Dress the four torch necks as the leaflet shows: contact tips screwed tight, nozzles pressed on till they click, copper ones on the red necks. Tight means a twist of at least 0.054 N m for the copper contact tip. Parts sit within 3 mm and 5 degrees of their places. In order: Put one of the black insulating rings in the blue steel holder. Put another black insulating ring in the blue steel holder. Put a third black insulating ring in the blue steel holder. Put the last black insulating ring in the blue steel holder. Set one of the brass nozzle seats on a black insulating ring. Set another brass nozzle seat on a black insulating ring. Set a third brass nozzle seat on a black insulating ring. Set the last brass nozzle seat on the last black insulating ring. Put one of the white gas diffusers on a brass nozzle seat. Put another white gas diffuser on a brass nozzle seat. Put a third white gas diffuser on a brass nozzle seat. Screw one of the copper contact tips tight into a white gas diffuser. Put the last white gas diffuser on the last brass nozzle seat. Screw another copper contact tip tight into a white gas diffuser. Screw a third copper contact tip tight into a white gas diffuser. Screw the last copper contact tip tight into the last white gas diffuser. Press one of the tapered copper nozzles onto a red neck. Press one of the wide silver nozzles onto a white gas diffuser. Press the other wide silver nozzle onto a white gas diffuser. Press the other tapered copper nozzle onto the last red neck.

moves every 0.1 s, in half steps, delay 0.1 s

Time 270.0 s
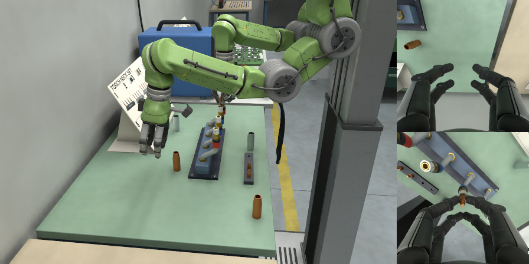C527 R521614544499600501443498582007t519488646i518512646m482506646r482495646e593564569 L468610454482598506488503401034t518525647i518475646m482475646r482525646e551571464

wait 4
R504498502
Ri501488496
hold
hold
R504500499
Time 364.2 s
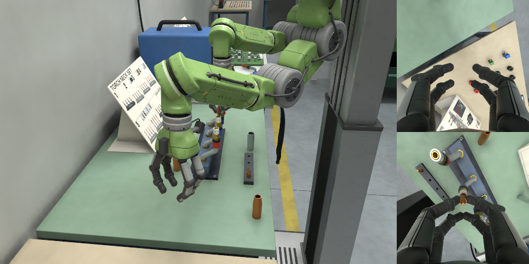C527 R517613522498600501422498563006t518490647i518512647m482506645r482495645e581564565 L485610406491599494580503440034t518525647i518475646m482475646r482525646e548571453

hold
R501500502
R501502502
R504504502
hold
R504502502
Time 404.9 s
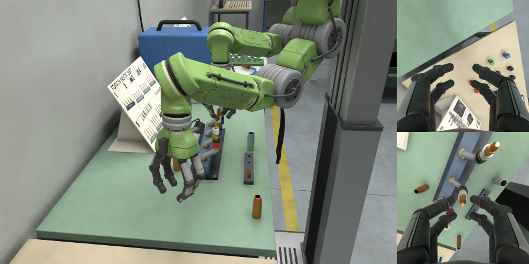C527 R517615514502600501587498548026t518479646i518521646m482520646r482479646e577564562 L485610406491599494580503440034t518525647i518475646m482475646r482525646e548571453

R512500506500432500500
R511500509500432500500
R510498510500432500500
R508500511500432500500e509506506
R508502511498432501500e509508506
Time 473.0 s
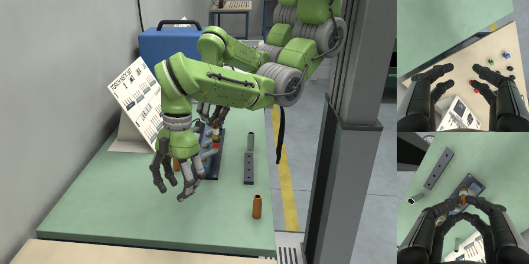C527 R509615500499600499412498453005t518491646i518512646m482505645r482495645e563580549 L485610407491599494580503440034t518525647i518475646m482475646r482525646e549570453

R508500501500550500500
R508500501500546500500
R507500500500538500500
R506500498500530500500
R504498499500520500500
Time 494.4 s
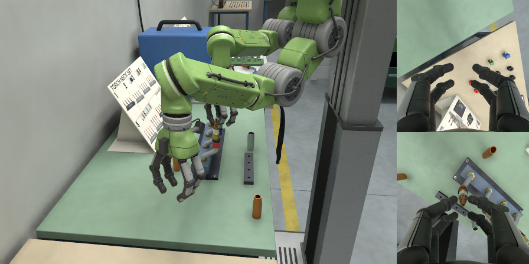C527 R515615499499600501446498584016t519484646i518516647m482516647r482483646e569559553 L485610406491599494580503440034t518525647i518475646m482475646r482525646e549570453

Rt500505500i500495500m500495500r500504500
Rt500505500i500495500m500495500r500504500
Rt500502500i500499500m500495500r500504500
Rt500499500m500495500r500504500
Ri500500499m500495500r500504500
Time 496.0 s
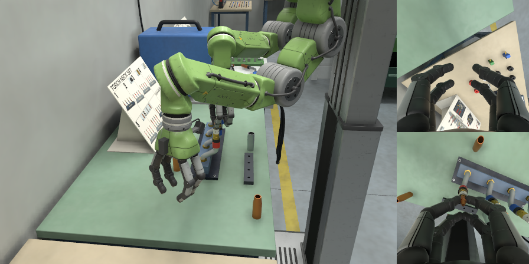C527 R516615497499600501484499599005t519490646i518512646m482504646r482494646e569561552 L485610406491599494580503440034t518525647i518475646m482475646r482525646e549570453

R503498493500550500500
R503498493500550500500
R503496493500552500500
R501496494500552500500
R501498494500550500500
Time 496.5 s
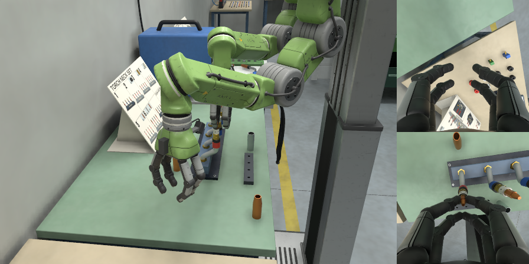C527 R516615495500600502532498595006t519490646i518512646m482504646r482494646e567563550 L485610406491599494580503440034t518525647i518475646m482475646r482525646e549570453

R500498493500550500500
R500498493500550500500
R499498496500550500500
R499498496500550500500
R498498494501550502500
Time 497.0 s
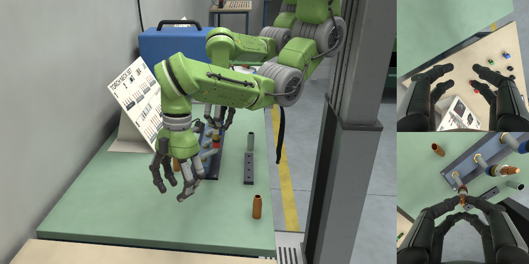C527 R515615493502600502572498569005t519490646i518511646m482504646r482494646e566565548 L485610407491599494580503440034t518525647i518475646m482475646r482525646e549570453

R498498494501550502500
R497496495498550501500
R495498496498550501500
R493498497500552500500
R494496499500552500500
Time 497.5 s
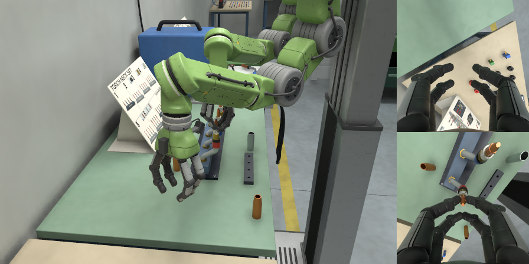C527 R513615492501600501596498528005t519490646i518511646m482504646r482494646e564567547 L485610407491599494580503440034t518525647i518475646m482475646r482525646e549570453

R494496499500550500500
R493498500500550500500
R494498502498550501500
R495498503498550501500
R495498503500550500500
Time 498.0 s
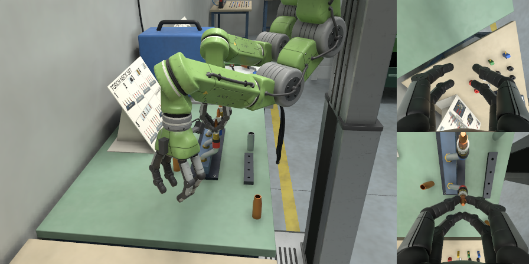C527 R511615491502600500598498480005t519490646i518511646m482504646r482494646e563569546 L485610406491599494580503440034t518525647i518475646m482475646r482525646e549570453

R493498505500550500500
R495498506500550500500
R495498506500550500500
R496498508500552500500
R496498508501552502500
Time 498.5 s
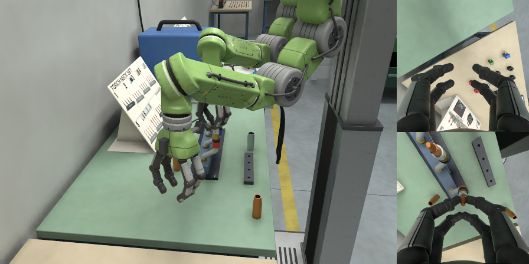C527 R509615492502600499578498437005t519490646i518511646m482504646r482494646e562571546 L485610406491599494580503440034t518525647i518475646m482475646r482525646e549570453

R496498508501550502500
R499498508500550500500
R499500508500550500500
R499500508500550500500
R500498510500550500500
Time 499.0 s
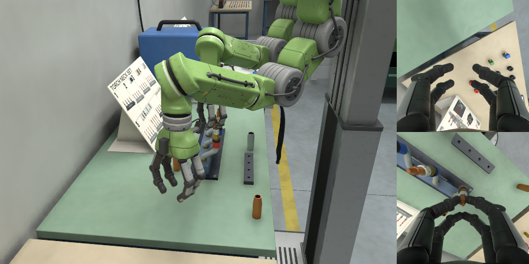C527 R508615493501600499540498408005t519490646i518511646m482504646r482494646e561573546 L485610406491599494580503440034t518525647i518475646m482475646r482525646e549570453

R500498510500550500500
R501498509500550500500
R501498509500550500500
R502498510500550500500
R504498509500550500500
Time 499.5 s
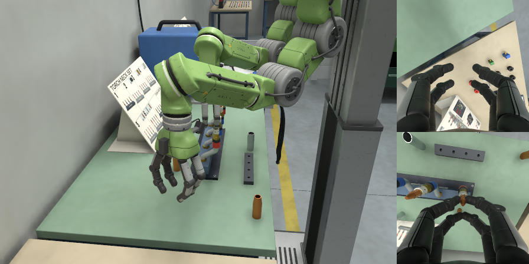C527 R507615495501600498493498400005t519490646i518511646m482504646r482494646e561575547 L485610406491599494580503440034t518525647i518475646m482475646r482525646e549570453

R504498509500550500500
R504498509500550500500
R506498508500550500500
R507498510500550500500
R507498510500550500500
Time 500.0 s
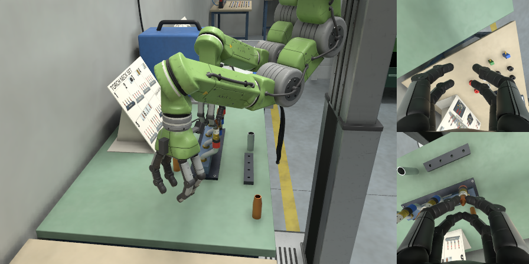C527 R507615497500600498448498415005t519490646i518512646m482504646r482494646e562577548 L485610406491599494580503440034t518525647i518475646m482475646r482525646e549570453

R507498507500550500500
R507498507500550500500e506496505
R510498508500550500500
R509498506500550500500
R509500506500550500500e505498504
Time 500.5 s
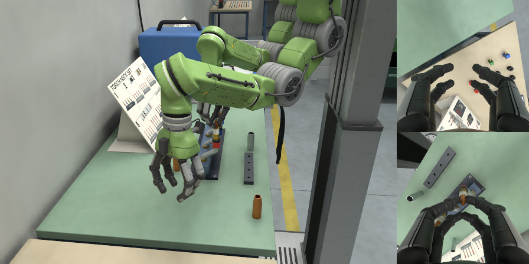C527 R509615499499600499414498449005t519490646i518512646m482504646r482494646e564578549 L485610406491599494580503440034t518525647i518475646m482475646r482525646e549570453

R509500506500550500500
R508500504500546500500
R509498503500538500500
R507498503500530500500
R507498503500520500500
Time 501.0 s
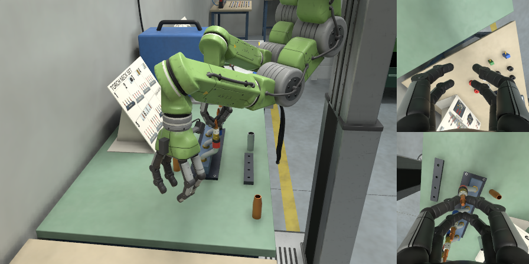C527 R510615500498600499401498488005t519490646i518512646m482504646r482494646e565579550 L485610406491599494580503440034t518525647i518475646m482475646r482525646e549570453

R505498504500510500500
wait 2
Rt500508497i500488495m500488494r500512495
Rt500499500i500499500m500499500r500501500
Ri500501500m500501500r500499500
Rt500499500i500501500m500501500r500499500
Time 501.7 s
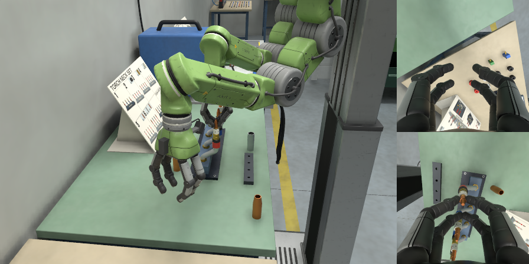C527 R510615500498600500400498495009t519488646i518513646m482506647r482492646e565579550 L485610406491599494580503440034t518525647i518475646m482475646r482525646e549570453

Rt500498499i500502499m500502499r500498499
Ri500502499m500502499r500498499
Rt500491500i500509500m500512500r500489500
Rt500493501m500514501r500489501
Ri500506501
Ri500501500
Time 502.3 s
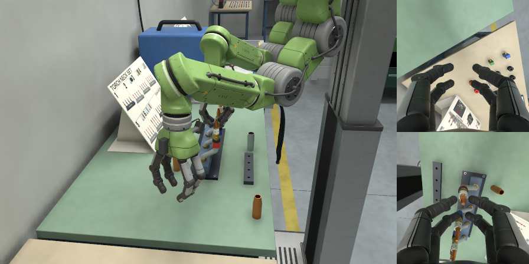C527 R511615501499600500400499495025t519480646i518521646m482517647r482482646e565579550 L485610406491599494580503440034t518525647i518475646m482475646r482525646e549570453

R501498502500494500500t500499500i500499500r500498500
R500498500500486500500
R498498501500472500500r500499500
R496498501498458501500
R494498499498448501500
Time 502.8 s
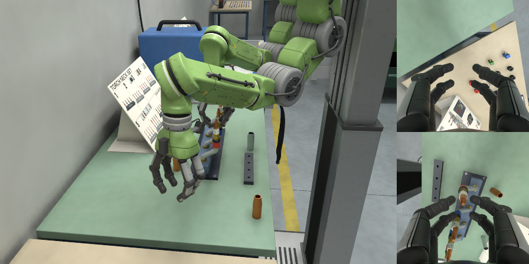C527 R510615500499600499402499479026t519479646i518521646m482521647r482479647e564578550 L485610406491599494580503440034t518525647i518475646m482475646r482525646e549570453

R493500497500440500500
R493500497500434500500
R492498496500432500500
R494498495500432500500
R495498493498432501500
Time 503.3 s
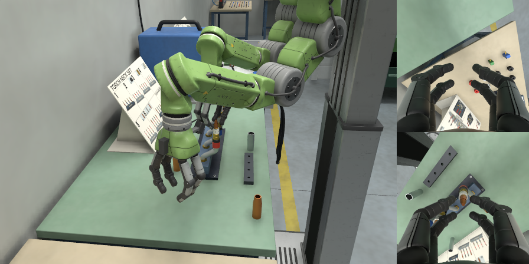C527 R508615498500600499431499428026t519479646i518521646m482521647r482479647e563575548 L485610406491599494580503440034t518525647i518475646m482475646r482525646e549570453

R497498492498432501500
R497498492500432500500
R497498492500432500500
R500500493498432501500
R501498492498432501500e500484497
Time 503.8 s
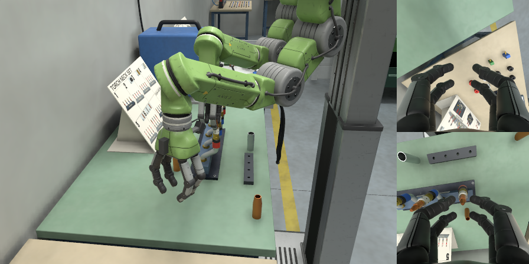C527 R507615495501600498488498401026t519479646i518521646m482521647r482479647e562573547 L485610406491599494580503440034t518525647i518475646m482475646r482525646e549570453

R504498492500432500500
R504498492500432500500
R504498492500432500500
R507498493500432500500
R509498492498432501500
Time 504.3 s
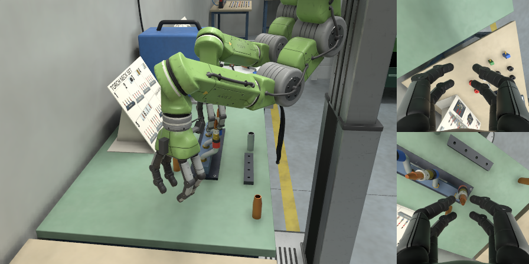C527 R508615493502600499550498414026t519479646i518521646m482521647r482479647e561569546 L485610406491599494580503440034t518525647i518475646m482475646r482525646e549570453

R510498493498432501500
R511500495500432500500
R511498495500432500500
R512498496500434500500
R512498499498432501500
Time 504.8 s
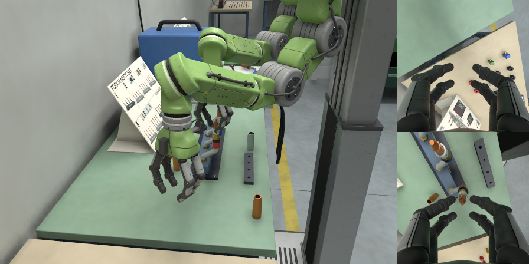C527 R511615491502600500592498462026t519479646i518521646m482521647r482479647e563567546 L485610406491599494580503440034t518525647i518475646m482475646r482525646e549570453

R512498499498432501500
R513500501500432500500
R513498501500432500500
R511498502500432500500
R512500504500432500500
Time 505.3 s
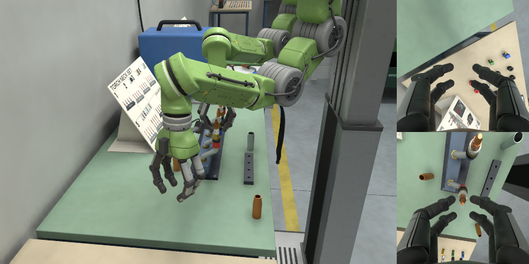C527 R514615492502600501597498525026t519479646i518521646m482521647r482479647e564565547 L485610406491599494580503440034t518525647i518475646m482475646r482525646e549570453

R511500505500432500500e508486509
R512500506500432500500e508484509
R512498506500436500500
R508498509498444501500
R506500508498454501500
